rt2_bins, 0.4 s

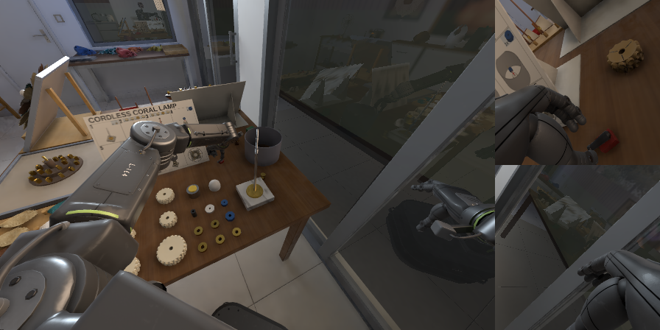R 474 -277 972, 34 0 -94, 94 1 34, 81, tips 13 -10 103, 18 89 104, 3 90 105, -11 90 102, -24 88 86. L 649 379 787, 0 0 -100, -31 -95 0, 31, tips 13 -18 104, 20 -61 105, 6 -61 105, -8 -34 55, -18 -34 49. Base. Camera 130 29 1316, 67 26 -69, 35 -94 0

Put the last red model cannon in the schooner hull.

0 128 128 128 128 128 128 0 128 128 128 128 128 128 128 128 128 128 128 128 128 128 128 133 126 107 128 128 128 156 128 128 128 128 128 128 128 128 128 128 128 128 128 128 128 128 128 128
